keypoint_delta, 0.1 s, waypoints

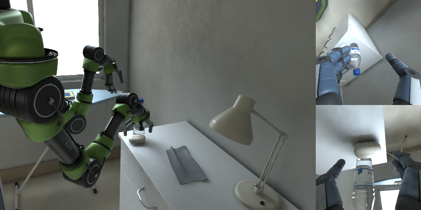R -54 608 1094, -10 91 40, -97 1 -25, 112, tips 0 -65 145, 12 64 146, -12 64 147. L -184 430 1257, 34 92 17, 32 -29 90, 81, tips 0 50 145, 12 -48 146, -12 -49 147. Camera 1633, 3 39 92, 100 -8 0

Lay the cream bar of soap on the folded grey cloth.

R497533514495501498504501497t500500500i500500500m500500500 L501501500498500496500498505t500500500i500500500m500500500
